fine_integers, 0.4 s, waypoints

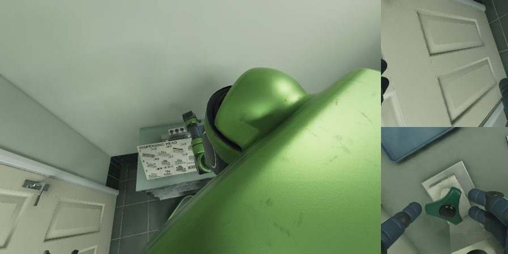R 454 -548 121, 0 0 -100, -47 88 0, 55, tips 0 -36 146, 12 36 147, -12 36 147. L 427 422 208, 68 18 -71, -68 -18 -71, 126, tips 0 75 145, 12 -74 147, -12 -74 147. Base. Head -52 55. Camera 77 -58 1014, 35 -45 -82, -79 -61 0
45421,-54814,12116,7635,-30425,59,5473,0,-3598,14568,1151,3576,14670,-1152,3595,14660,42728,42183,20824,-19412,14884,-6182,12610,0,7518,14543,1151,-7406,14654,-1152,-7406,14654,0,0,0,-9087,9588

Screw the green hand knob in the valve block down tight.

45491,-54778,12074,7631,-30427,59,4273,0,-2912,14572,1152,2901,14674,-1152,2911,14664,42735,42155,20825,-19411,14885,-6179,12610,0,7519,14542,1152,-7410,14652,-1151,-7410,14652,-1,2,2,-9073,9591
